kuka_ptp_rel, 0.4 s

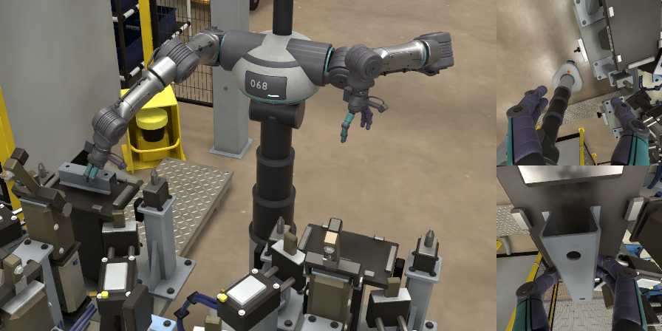R joints 111 -5 -34 60 14 -52 -16, 439 -328 1029, 1 -37 -93, 100 0 0, 28, tips 0 -22 95, 8 18 96, -8 18 96. L joints 159 64 43 117 120 95 18, 258 260 1177, 0 0 -100, 91 -42 0, 70, tips 0 41 96, 8 -40 97, -8 -40 97. Torso joints 430. Camera 1487 433 1931, -77 -27 -57, -33 94 1

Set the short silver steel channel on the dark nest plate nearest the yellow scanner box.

R: PTP_REL {A1 -1.25, A2 0.12, A3 0.21, A4 -0.23, A5 0.08, A6 0.99, A7 0.43}
R: GRIP(13.7)
L: GRIP(70.1)
